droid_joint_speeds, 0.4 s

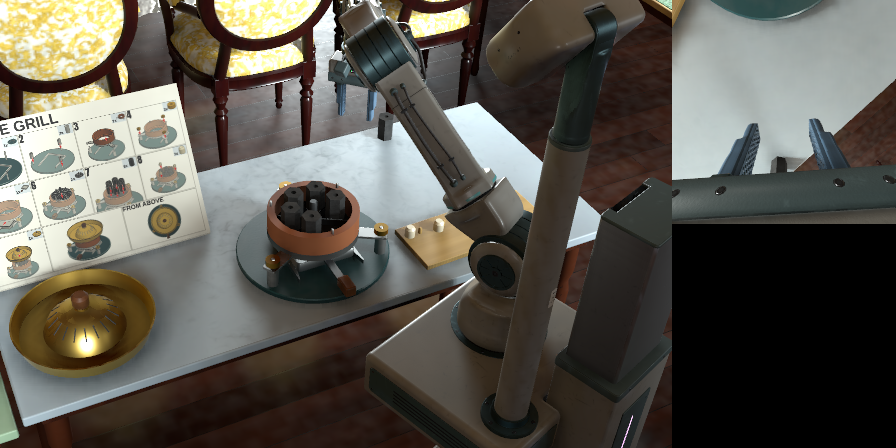R joints -11 45 -51 84 36 69 18, 598 -195 160, -1 0 -100, 89 45 -1, 50. Torso joints 481. Base. Camera -562 1065 1259, 53 -56 -63, -71 -71 3

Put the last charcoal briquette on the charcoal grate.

[0.58, 0.30, 0.19, -0.70, 0.01, 0.25, -0.32, 0.54, 0.000, 0.000, 0.000, 0.000]
